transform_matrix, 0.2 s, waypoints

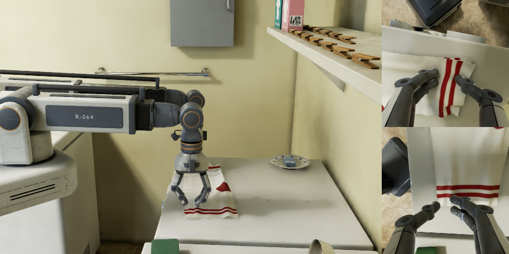R 389 -456 49, 0 1 -100, 79 -62 0, 18, tips 0 -18 145, 12 17 147, -12 17 147. L 607 -219 18, -2 -1 -100, 62 79 -2, 30, tips 0 27 145, 12 -20 146, -12 -20 147. Camera -296 -1256 575, 62 73 -28, 76 -65 -1
right matrix: 0.618 0.786 0.001 0.389 0.786 -0.618 0.005 -0.456 0.005 -0.002 -1.000 0.049; gripper: 0.018; thumb: 0.000 -0.018 0.145; index: 0.012 0.017 0.147; middle: -0.012 0.017 0.147
left matrix: -0.788 0.616 -0.015 0.607 0.616 0.788 -0.010 -0.219 0.006 -0.017 -1.000 0.018; gripper: 0.030; thumb: 0.000 0.027 0.145; index: 0.012 -0.020 0.146; middle: -0.012 -0.020 0.147

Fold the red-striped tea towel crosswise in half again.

right matrix: 0.618 0.785 0.043 0.391 0.786 -0.617 -0.032 -0.455 0.002 0.054 -0.999 0.027; index: 0.012 0.017 0.146; middle: -0.012 0.016 0.147
left matrix: -0.788 0.615 -0.030 0.607 0.616 0.788 -0.020 -0.219 0.011 -0.034 -0.999 0.016; gripper: 0.031; index: 0.012 -0.020 0.147
